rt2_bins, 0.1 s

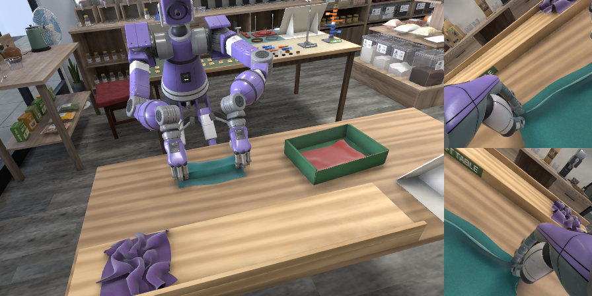R 675 -99 34, -4 0 -100, 100 0 -4, 0, tips 16 43 123, 21 56 125, 4 55 124, -13 52 122. L 672 105 34, -4 0 -100, -100 0 4, 0, tips 15 -42 122, 21 -56 125, 4 -56 124, -13 -53 122. Base. Camera 1446 -86 658, -81 14 -57, 22 97 -7

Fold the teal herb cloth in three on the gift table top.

0 128 128 128 128 128 128 255 128 128 128 128 128 128 128 128 128 128 128 128 128 128 128 128 128 128 255 128 128 128 128 128 128 128 128 128 128 128 128 128 128 128
